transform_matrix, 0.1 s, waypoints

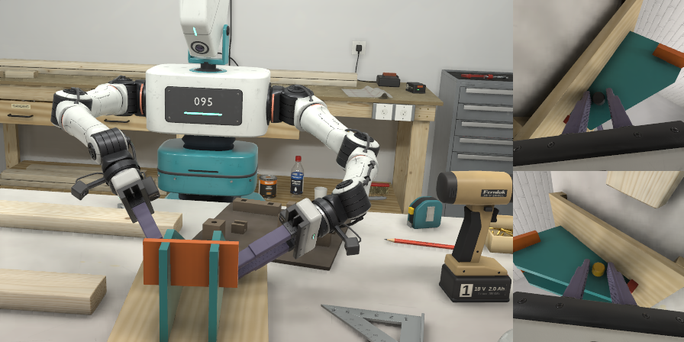R 744 30 83, 52 54 -66, -76 -5 -64, 36. L 739 154 78, 49 -79 -37, 65 5 76, 33. Base. Camera 1755 251 553, -96 -6 -28, -8 100 3
right matrix: 0.383 -0.764 0.519 0.744 -0.838 -0.052 0.543 0.030 -0.388 -0.643 -0.660 0.083; gripper: 0.036
left matrix: 0.577 0.653 0.490 0.739 0.613 0.049 -0.788 0.154 -0.539 0.756 -0.372 0.078; gripper: 0.033
base: 0.000 0.000 0.000

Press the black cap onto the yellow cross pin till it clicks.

right matrix: 0.383 -0.763 0.521 0.728 -0.844 -0.060 0.533 0.015 -0.375 -0.644 -0.667 0.106; gripper: 0.046
left matrix: 0.582 0.654 0.484 0.724 0.612 0.040 -0.790 0.173 -0.536 0.755 -0.377 0.095
